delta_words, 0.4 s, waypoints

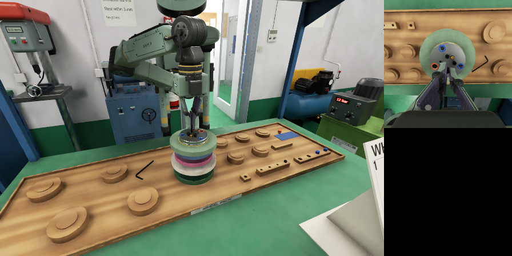R -6 230 489, 0 100 0, -94 0 -35, 4. Base. Camera 418, -1 45 89, 100 1 0

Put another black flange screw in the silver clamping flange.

R left 1 down 9 close 3
